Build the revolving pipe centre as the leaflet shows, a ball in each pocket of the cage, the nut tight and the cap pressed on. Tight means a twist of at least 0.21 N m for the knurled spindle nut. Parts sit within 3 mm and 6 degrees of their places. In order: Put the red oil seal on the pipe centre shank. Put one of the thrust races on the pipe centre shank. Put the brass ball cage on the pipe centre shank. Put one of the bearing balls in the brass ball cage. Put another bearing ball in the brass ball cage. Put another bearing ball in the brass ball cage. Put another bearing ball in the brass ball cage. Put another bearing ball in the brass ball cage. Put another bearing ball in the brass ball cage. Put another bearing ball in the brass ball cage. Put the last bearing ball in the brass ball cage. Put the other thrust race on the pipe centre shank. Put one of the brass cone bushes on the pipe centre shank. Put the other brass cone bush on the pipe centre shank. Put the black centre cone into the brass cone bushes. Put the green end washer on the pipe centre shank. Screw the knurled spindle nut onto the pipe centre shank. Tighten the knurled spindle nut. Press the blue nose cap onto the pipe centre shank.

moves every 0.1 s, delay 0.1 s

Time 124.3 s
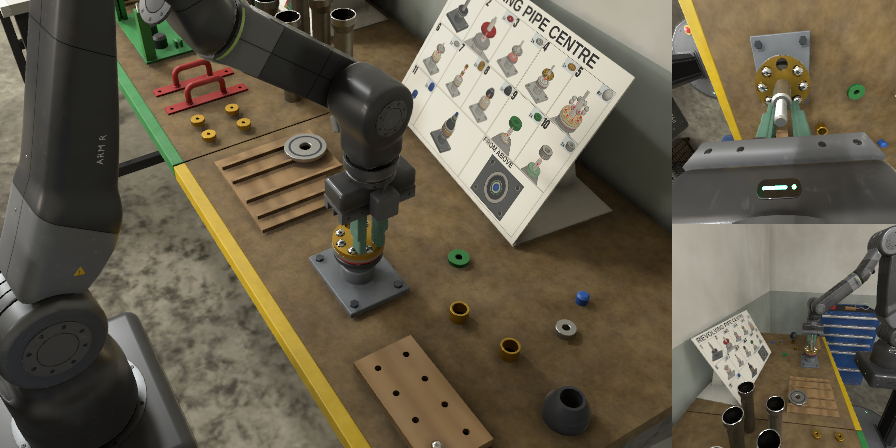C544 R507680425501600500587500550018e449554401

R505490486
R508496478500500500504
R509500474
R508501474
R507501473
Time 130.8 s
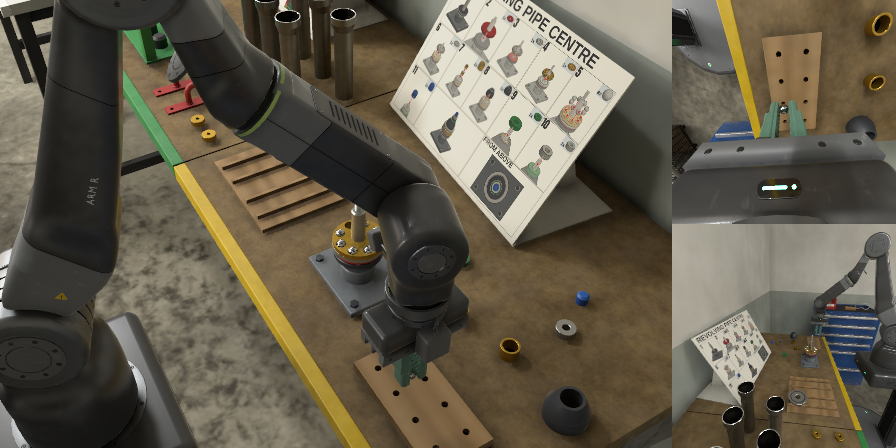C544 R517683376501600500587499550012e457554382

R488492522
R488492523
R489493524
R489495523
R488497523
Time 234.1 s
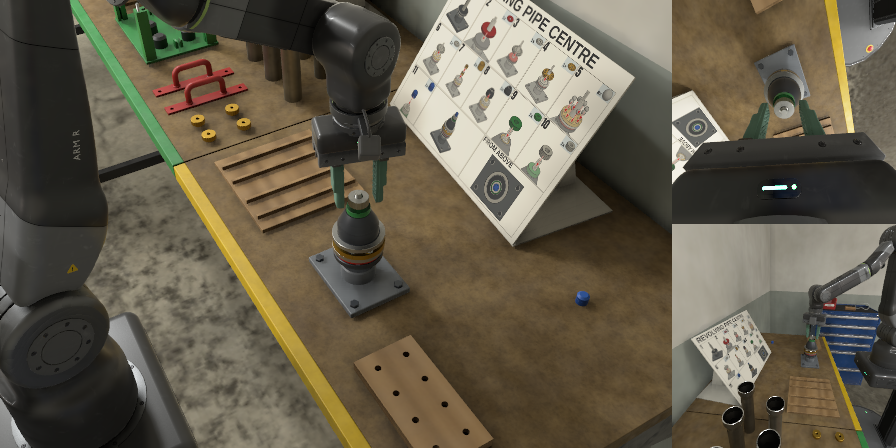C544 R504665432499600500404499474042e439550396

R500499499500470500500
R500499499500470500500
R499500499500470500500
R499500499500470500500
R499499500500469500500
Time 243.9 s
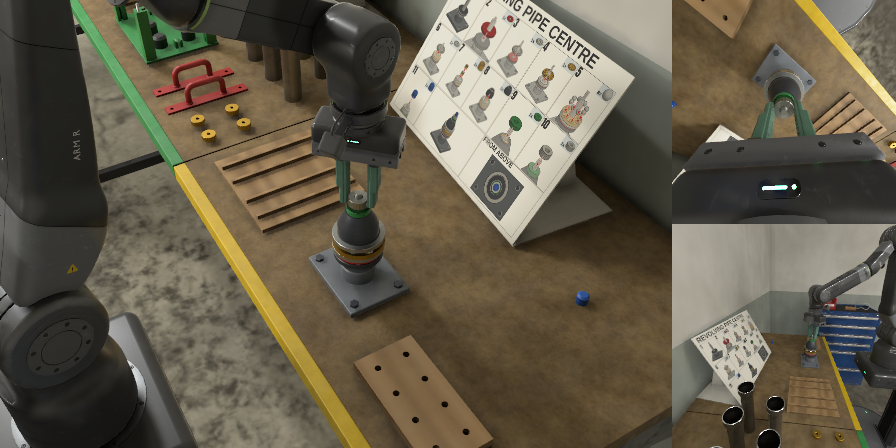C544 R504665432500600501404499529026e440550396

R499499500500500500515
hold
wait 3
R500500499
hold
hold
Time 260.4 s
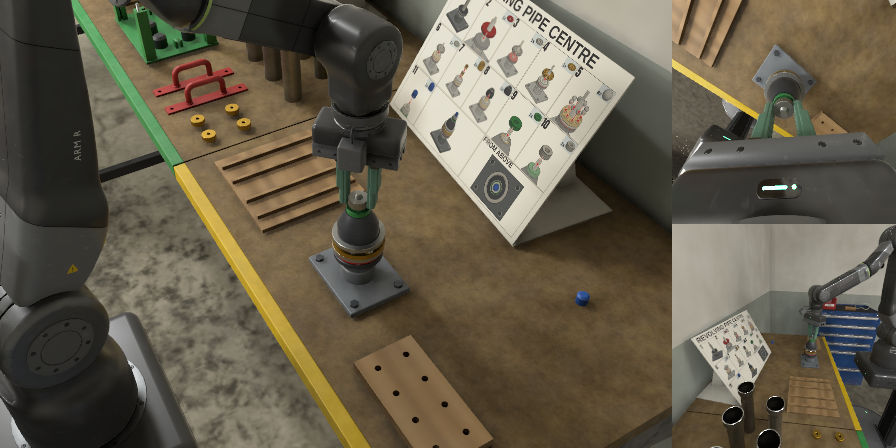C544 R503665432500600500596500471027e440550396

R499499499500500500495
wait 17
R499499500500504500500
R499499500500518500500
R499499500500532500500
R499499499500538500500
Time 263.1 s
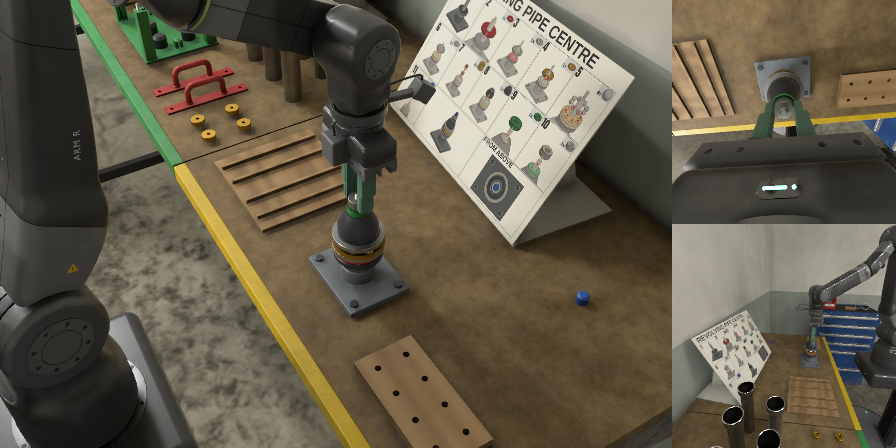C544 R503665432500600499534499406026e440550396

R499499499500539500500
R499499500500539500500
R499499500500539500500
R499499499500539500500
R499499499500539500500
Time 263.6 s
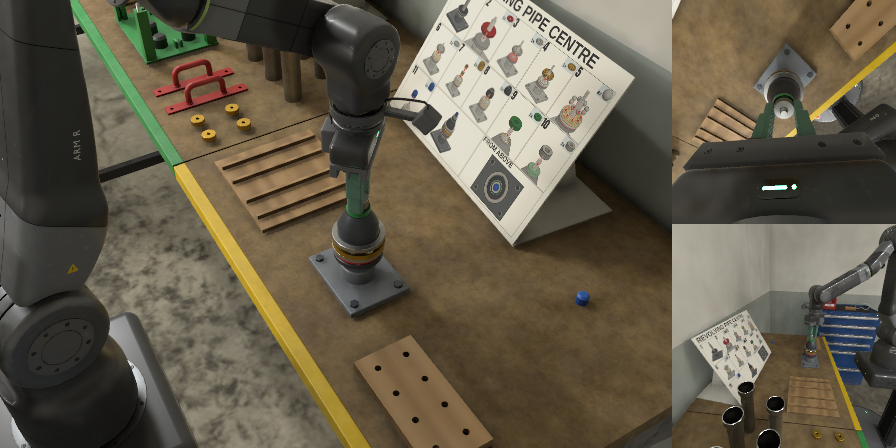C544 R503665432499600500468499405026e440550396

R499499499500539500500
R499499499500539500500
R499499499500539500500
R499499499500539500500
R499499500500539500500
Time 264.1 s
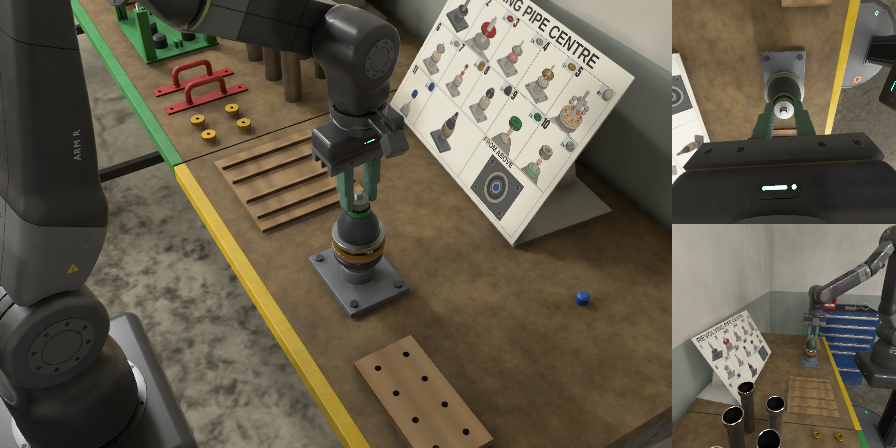C544 R504665432499600500412499452026e440550396

R499499500500539500500
R499499499500539500500
R499499499500536500500
R499499499500521500500
hold
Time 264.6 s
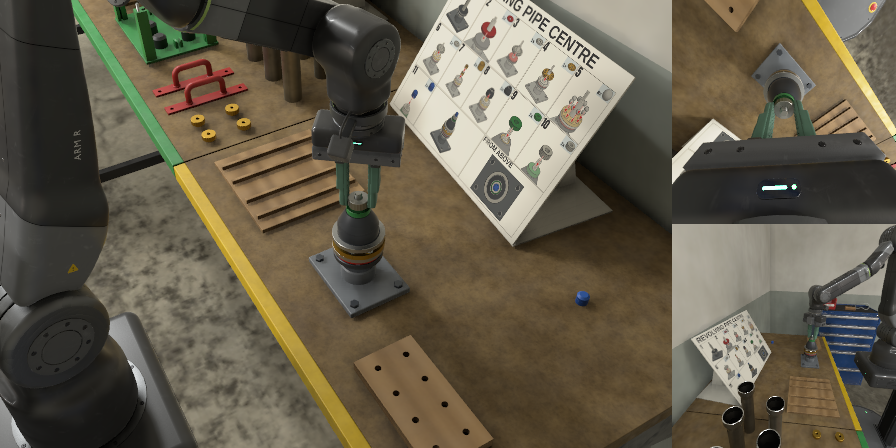C544 R504665432500600501403499523026e440550396

hold
R499499499500500500515
hold
hold
hold
hold
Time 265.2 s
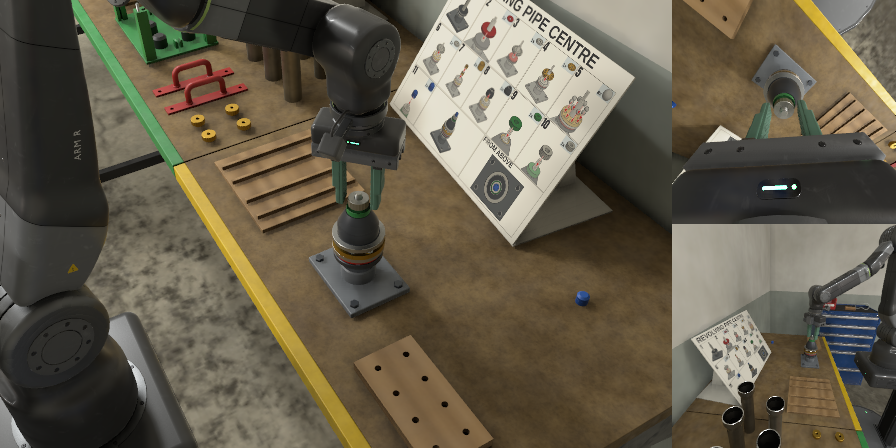C544 R504665432500600501404499529041e440550396

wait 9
R500500500500497500500
R500500500500486500500
R499500500500475500500
R499499499500470500500
R500499499500470500500
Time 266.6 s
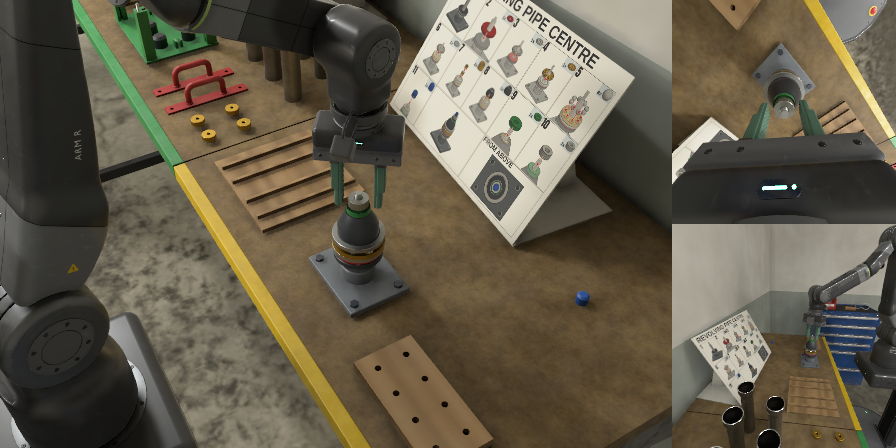C544 R504665432499600500400499509041e440550396

R500499499500470500500
R499500499501470500500
R499500500501470500500
R500499500500470500500
R500499500500469500500
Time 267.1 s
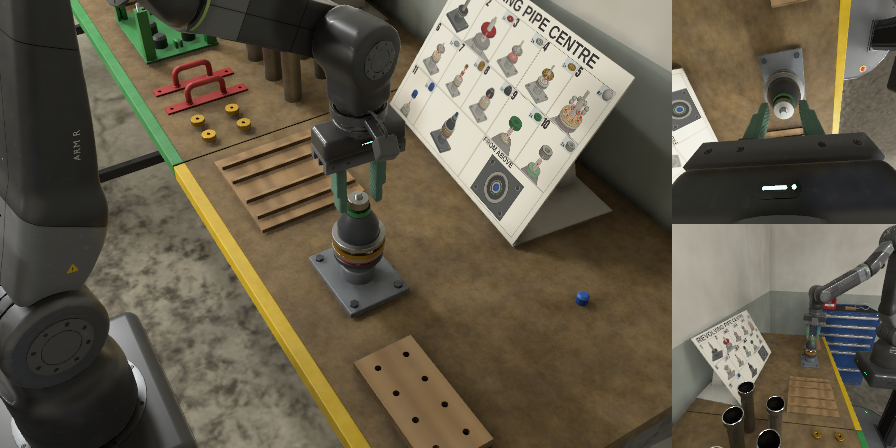C544 R504665432499600501415500447041e440550396

R499500499500470500500
R499500499500470500500
R499499500500470500500
R499499500500470500500
R499500499500470500500
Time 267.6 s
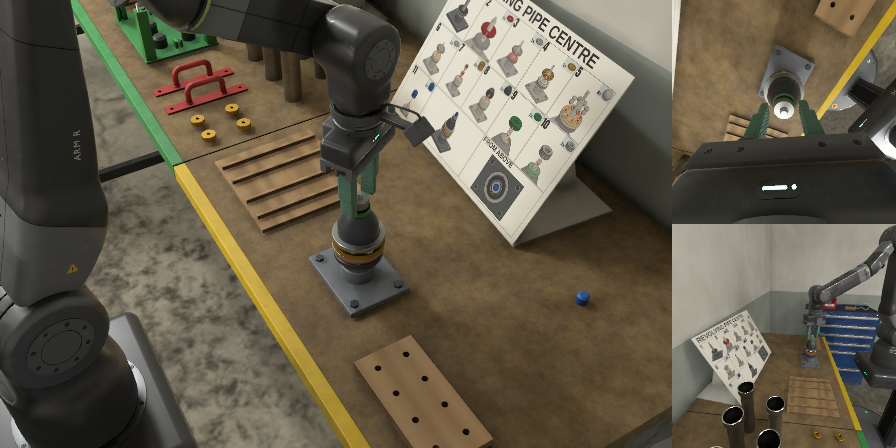C544 R504665432499600500453499412041e440550396

R499500499500470500500
R499499499500470500500
R499499500500470500500
R500500500500470500500
R500500500500470500500
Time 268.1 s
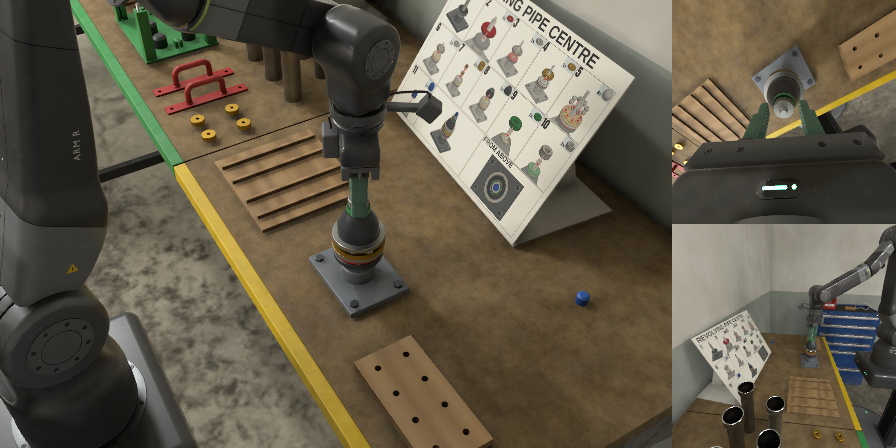C544 R503665432499600499515499401041e440550396

R500499499500470500500
R499499499500469500500
R499500499500469500500
R499500500500470500500
R499499500500470500500
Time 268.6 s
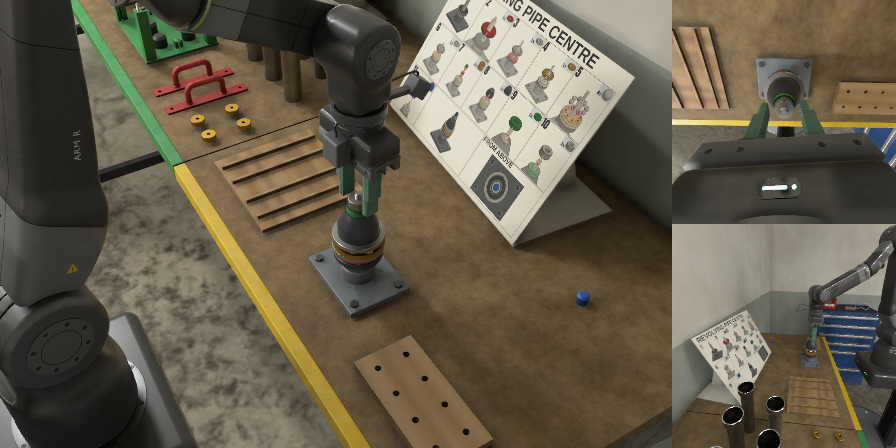C544 R503665432500600499563499422041e440550396

R500499499500470500500
R500500499500470500500
R499500499500473500500
R499499499500484500500
hold
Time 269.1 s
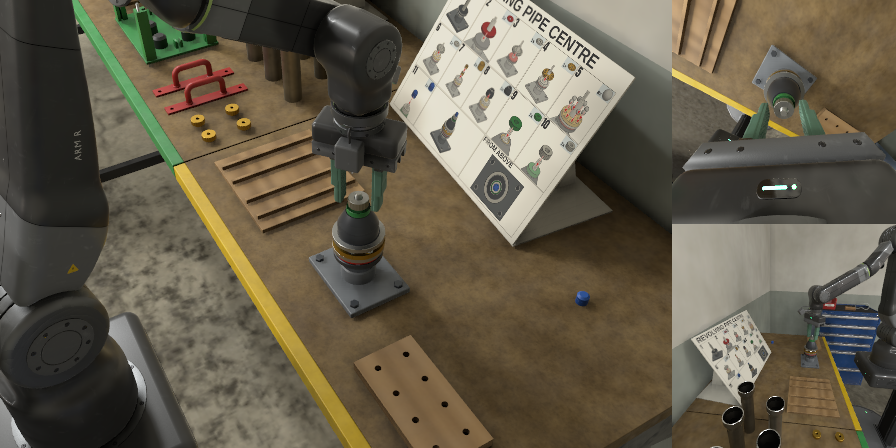C544 R503665432500600499595500467041e440550396

hold
R500500500
hold
hold
hold
R499499500500500500495
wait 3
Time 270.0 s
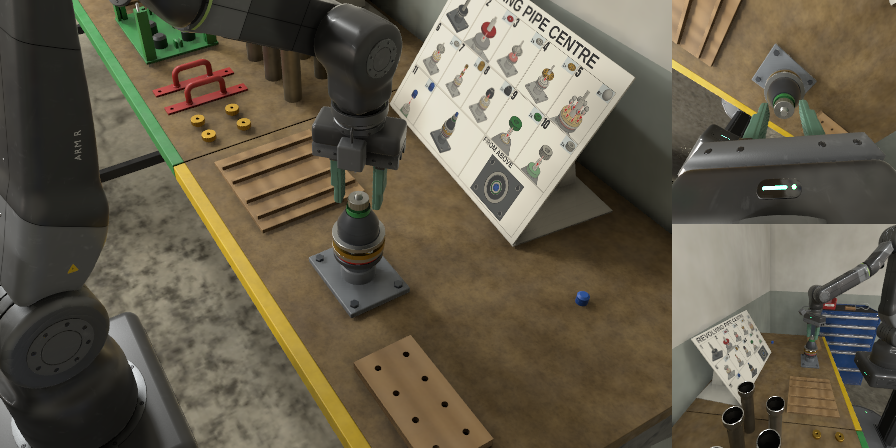C544 R503665432500600499596500471041e440550396

R499500499500500500495
hold
R500500499500500500495
hold
R499499500501500500495
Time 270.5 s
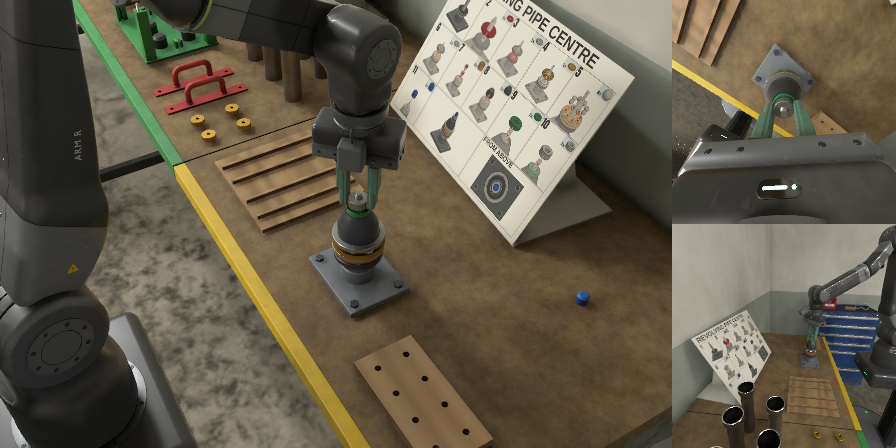C544 R503665432500600499596500471027e440550396

hold
R499499500500500500500
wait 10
R500499499
hold
hold
hold
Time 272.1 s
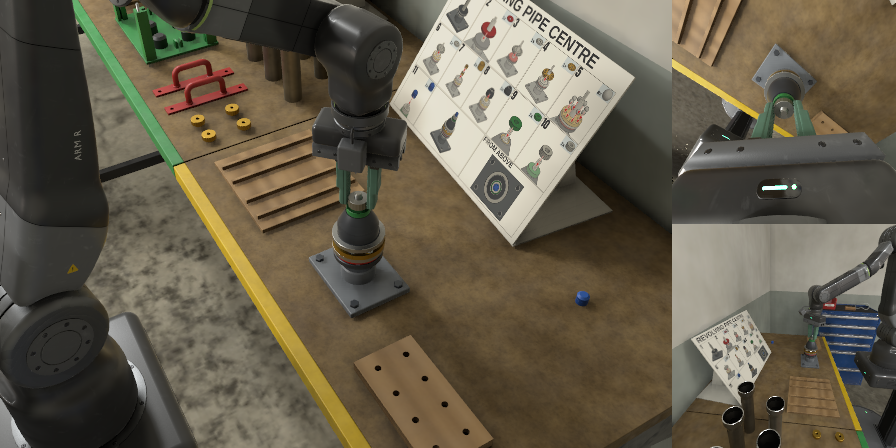C544 R503665432500600499596500471026e440550396

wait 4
R499499499500504499500
R499499499500518499500
R499499499500532500500
R499499499500538500500
R499499499500539500500
R499499499500539500500
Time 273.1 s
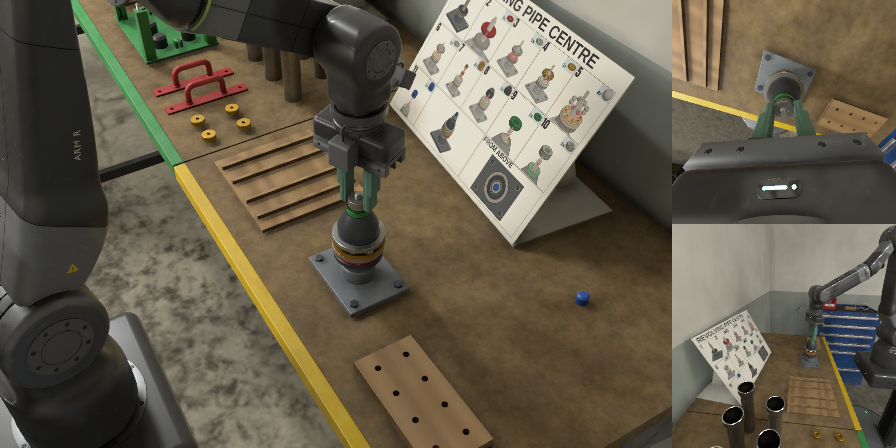C544 R503665432500600499571500430026e440550396

R499499499500539500500
R499499499500539500500
R499499499500539500500
R499499499500539500500
R499499499500539500500
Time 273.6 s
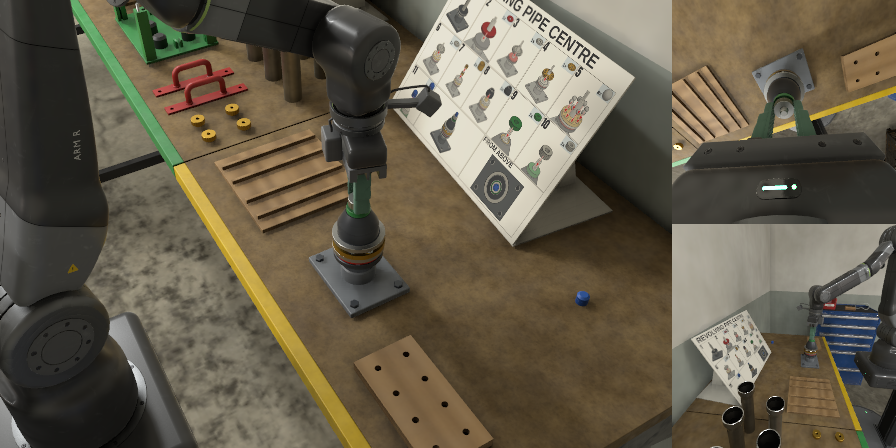C544 R503665432500600500512500401026e440550396

R499499499500539500500
R499499499500539500500
R499499499500539500500
R499499499500539500500
R499499499500539500500
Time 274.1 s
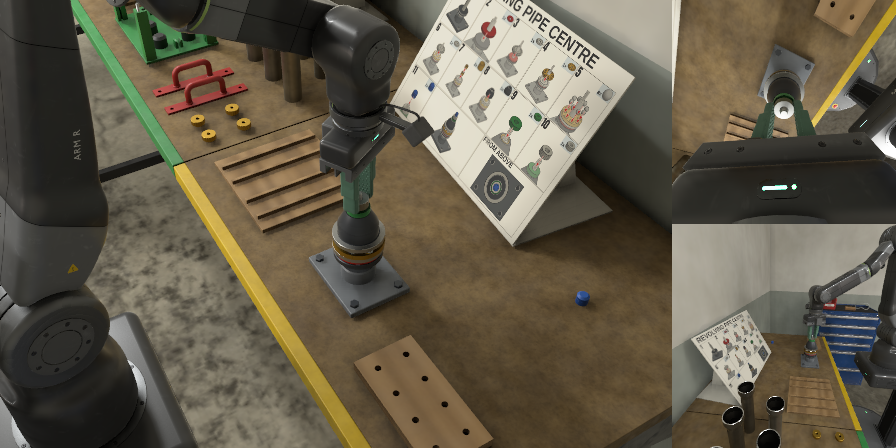C544 R504665432499600500441500419026e440550396

R499499499500539500500
R499499499500539500500
R499499500500539500500
R499499500500539500500
R499499500500539500500
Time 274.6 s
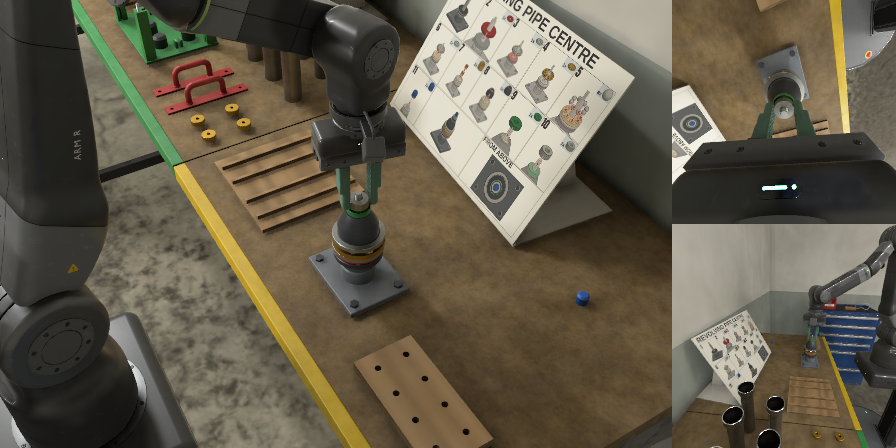C544 R504665432499600500401500488026e440550396

R499499499500535500500
R499499499500521500500
hold
hold
R499499499500500500515
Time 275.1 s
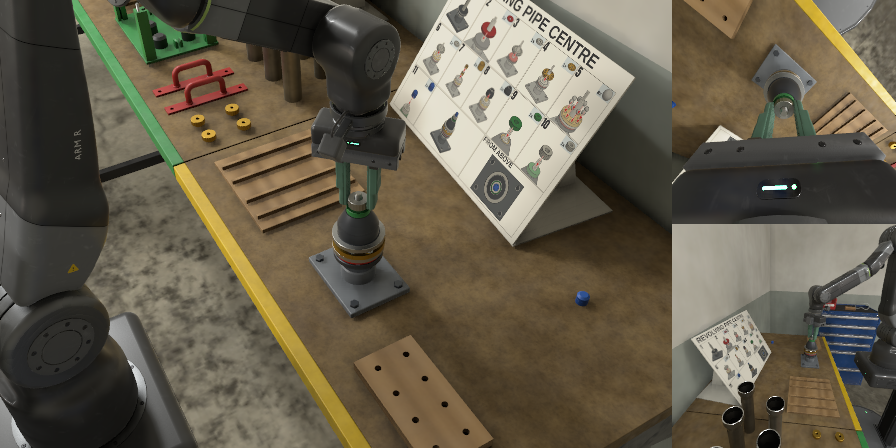C544 R504665432500600501404500528026e440550396

hold
hold
hold
hold
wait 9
R500500500500497500500
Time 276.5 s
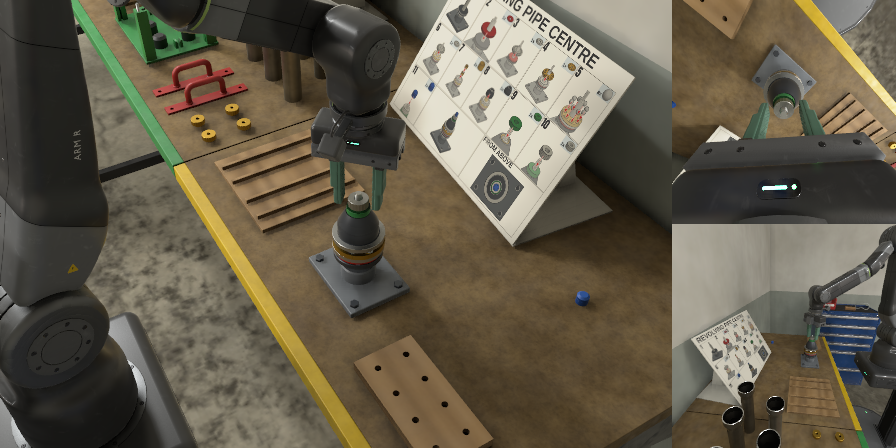C544 R504665432500600501404499528041e440550396

R500500500500486500500
R499500500500475500500
R499499499500470500500
R500499499500470500500
R500499499500470500500
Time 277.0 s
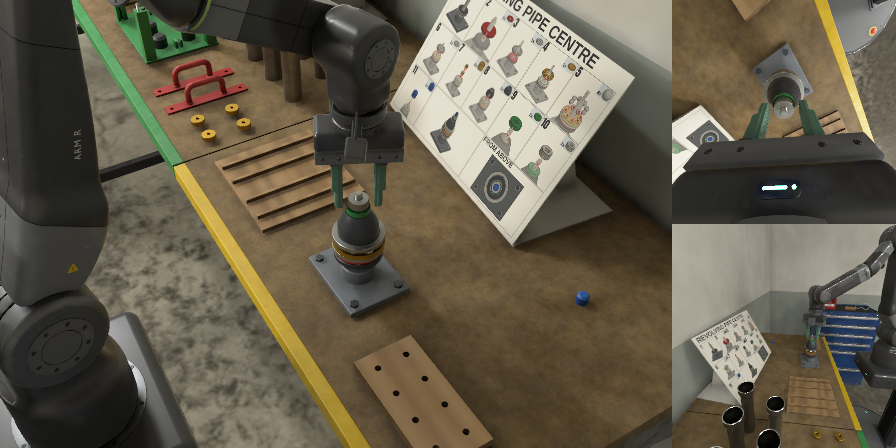C544 R504665432499600500401499485041e440550396

R500500499501470500500
R499500500501470500500
R499499500500470500500
R499499500500469500500
R499500499500470500500
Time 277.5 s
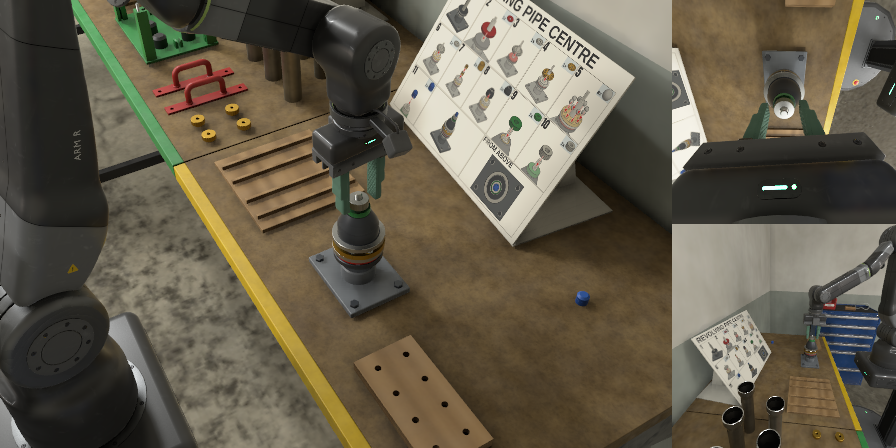C544 R504665432499600500422500438041e440550396

R499500499500470500500
R500499500500470500500
R500499500500470500500
R499500499500470500500
R499500499500470500500
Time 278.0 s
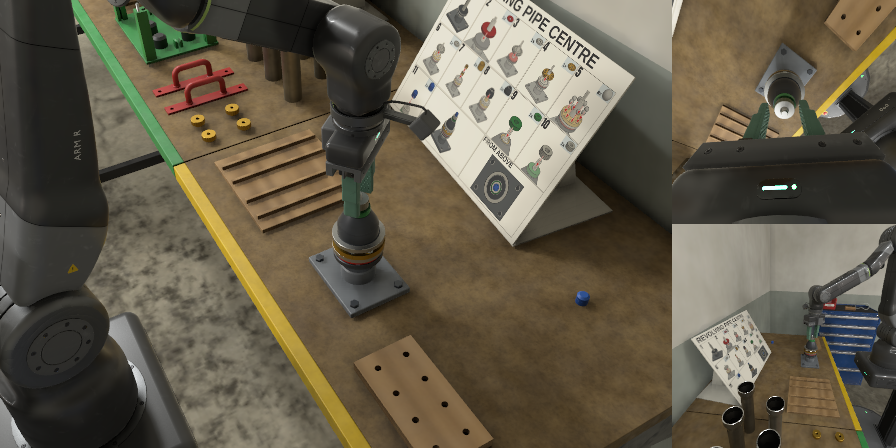C544 R503665432499600500469500405041e440550396

R500499499500470500500
R500499500500470500500
R499500500500470500500
R499500499500470500500
R499499499500469500500
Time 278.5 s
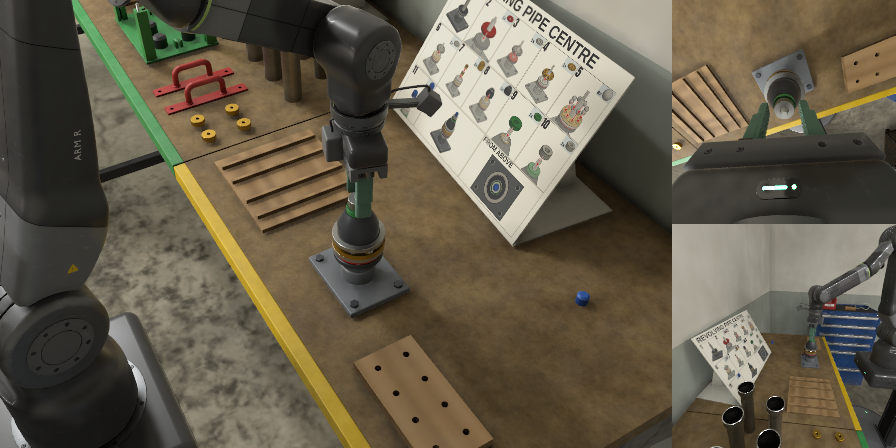C544 R503666432499600499532500405041e440550396

R499499499500469500500
R499500500500470500500
R499500500500470500500
R500499500500470500500
R500499499500470500500
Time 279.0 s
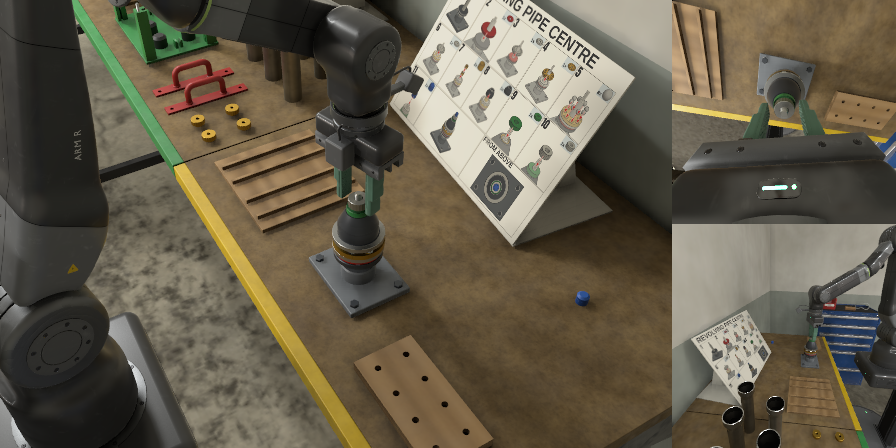C544 R503665432500600499575500434041e440550396

R499500499500470500500
R499500499500473500500
R500499499500484500500
R500499499
hold
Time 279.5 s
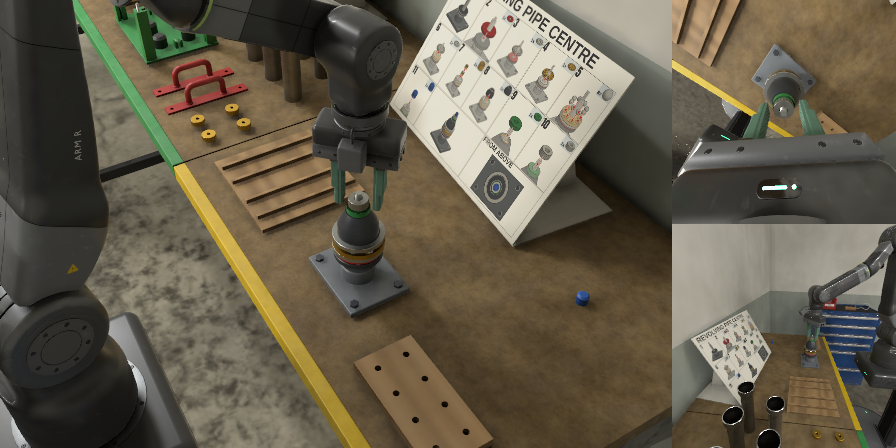C544 R503665432500600499596500472041e440550396

hold
hold
R499500500
hold
hold
R499499499500500500495
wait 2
R500500500500500500495
hold
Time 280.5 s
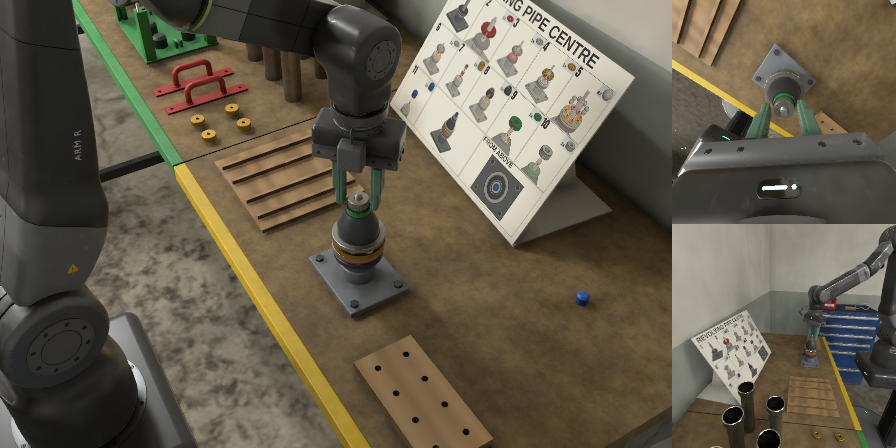C544 R503665432500600499596500471031e440550396

R499499500500500500495
R499499499
R499499499501500500495
hold
R499499499500500500500
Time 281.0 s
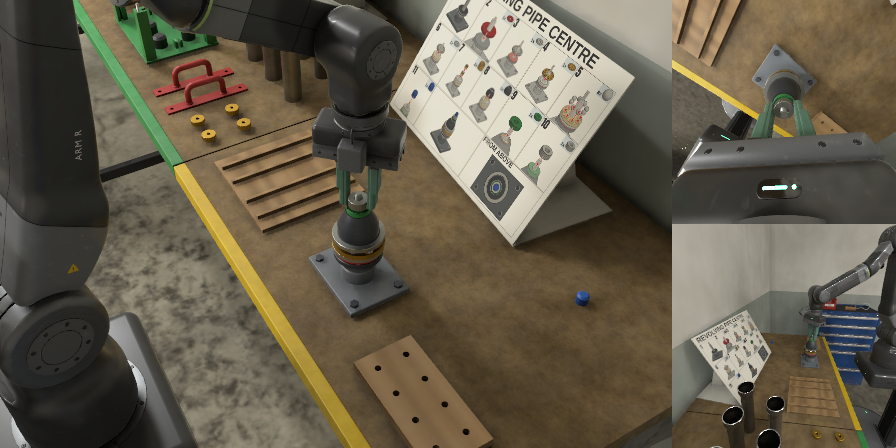C544 R503666432500600499596500471027e440550396

hold
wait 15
R500499499500504500500
R500499499500518500500
R500499499500532500500
R499499500500538500500
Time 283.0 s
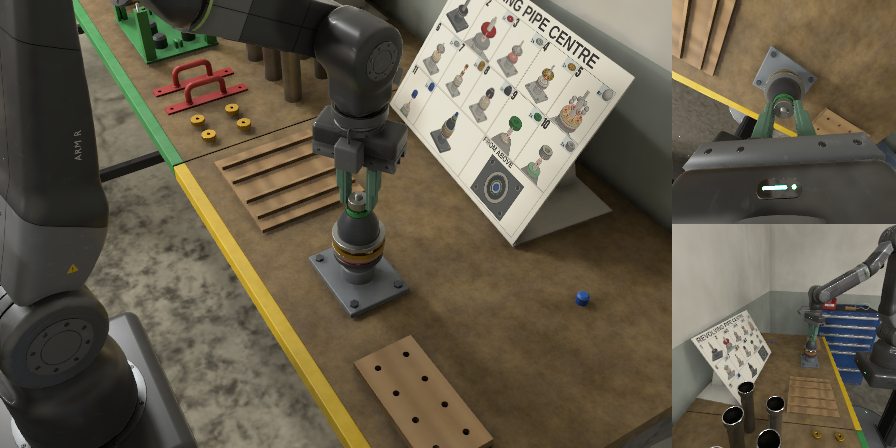C544 R503666432500600500589500454026e440550396

R499499500500539500500
R499499499499539500500
R499499499499539500500
R499499499500539500500
R499499499500539500500
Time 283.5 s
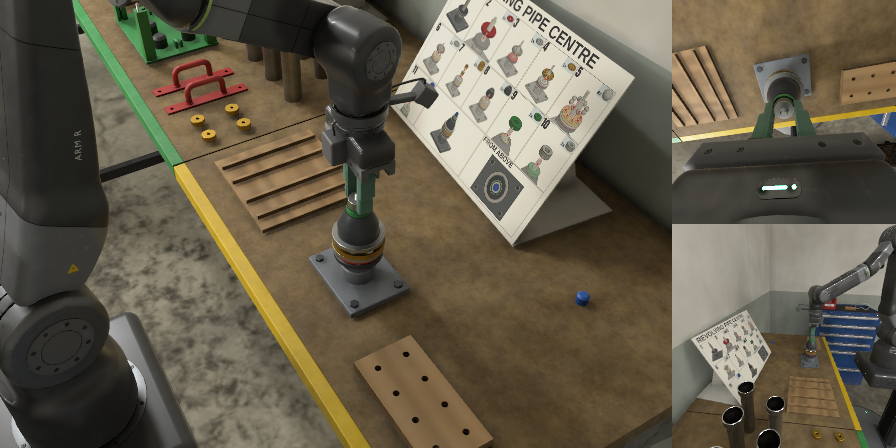C544 R503666432499600499534500406026e440550396

R499499499500539500500
R499499500500539500500
R499499500500539500500
R499499500500539500500
R500499499500539500500
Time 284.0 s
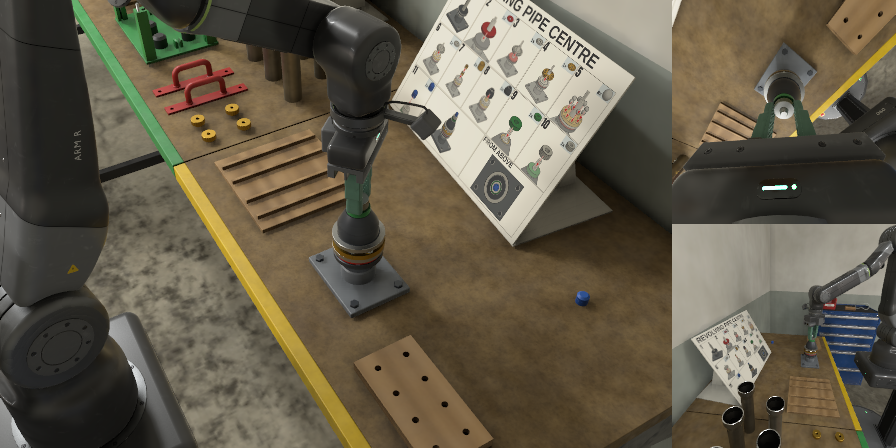C544 R504666432499600500461500408026e440550396

R500499499500539500500
R500499499500539500500
R499499499499539500500
R499499499499539500500
R499499499500539500500
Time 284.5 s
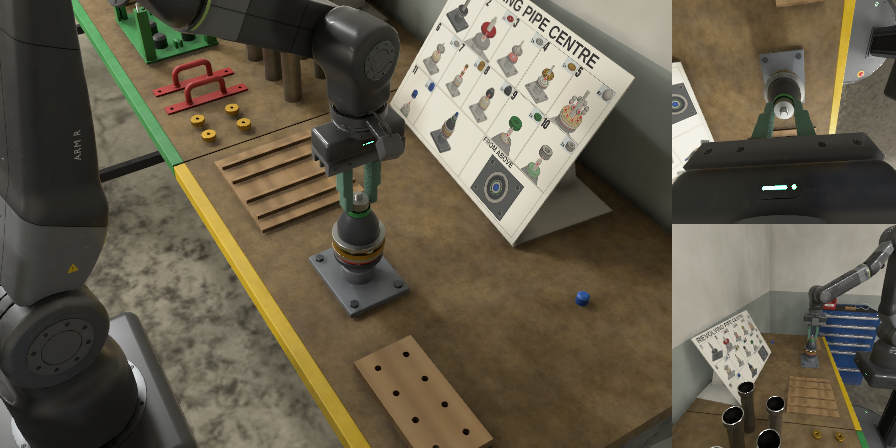C544 R504666432499600500409499459026e440550396

R499499499500539500500
R499499499500539500500
R499499499500535500500
R499499499500521500500
hold
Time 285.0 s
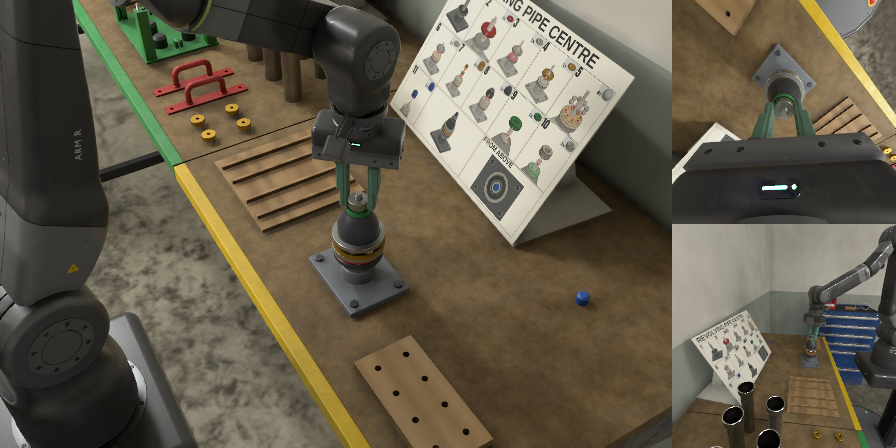C544 R504666432500600501403499526026e440550396

hold
R499499499500500500515
hold
hold
hold
hold
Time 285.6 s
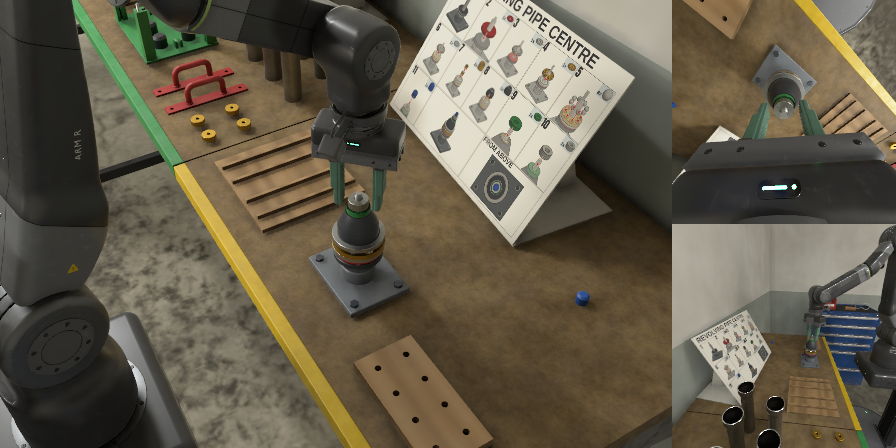C544 R504666432499600500404499528041e440550396

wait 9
R500500500500497500500
R500500500500486500500
R500500500500475500500
R499499499500470500500
R499499499500470500500
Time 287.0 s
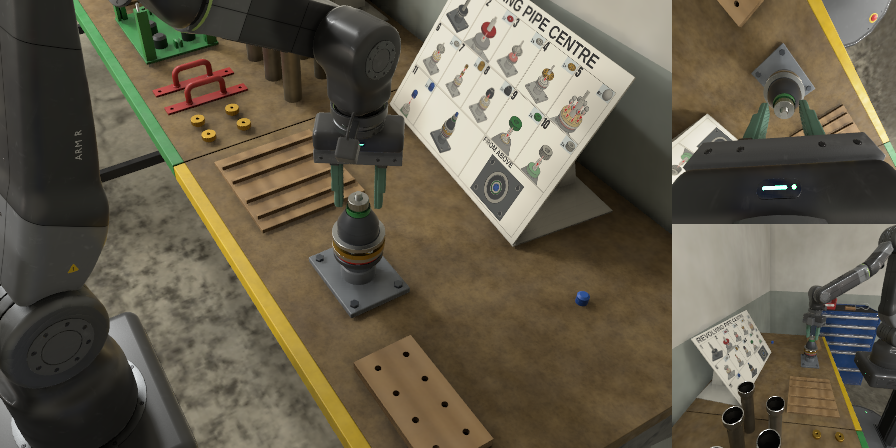C544 R504666432499600500400499503041e440550396

R499499499500470500500
R499500500501470500500
R500500500501470500500
R500499499500470500500
R500499500500470500500
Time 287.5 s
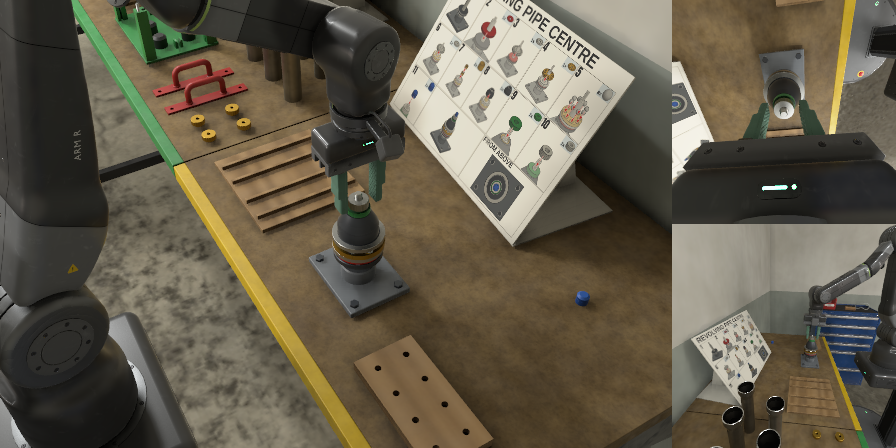C544 R504666432499600500418499442041e440550396

R499499500500469500500
R499500500500469500500
R499500500500470500500
R499500499500470500500
R500499499500470500500
